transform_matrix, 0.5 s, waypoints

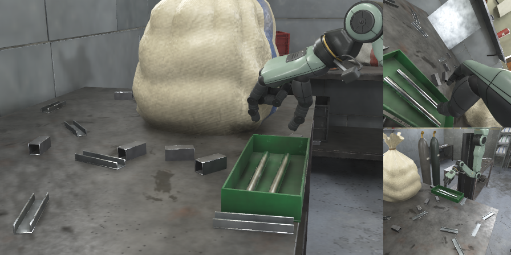R 242 -388 137, -11 -36 -93, 70 -69 18, 37, tips 19 18 149, 19 95 150, 8 52 88, -13 49 79. Camera 839 339 373, -47 -84 -26, -87 49 -1
matrix: 0.709 0.696 -0.112 0.242 0.624 -0.694 -0.358 -0.388 -0.327 0.184 -0.927 0.137; gripper: 0.037; thumb: 0.019 0.018 0.149; index: 0.019 0.095 0.150; middle: 0.008 0.052 0.088; ring: -0.013 0.049 0.079

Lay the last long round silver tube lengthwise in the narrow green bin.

matrix: 0.735 0.678 -0.015 0.246 0.617 -0.678 -0.401 -0.399 -0.282 0.285 -0.916 0.169; gripper: 0.038; thumb: 0.019 0.017 0.148; index: 0.020 0.096 0.150; middle: 0.008 0.053 0.089
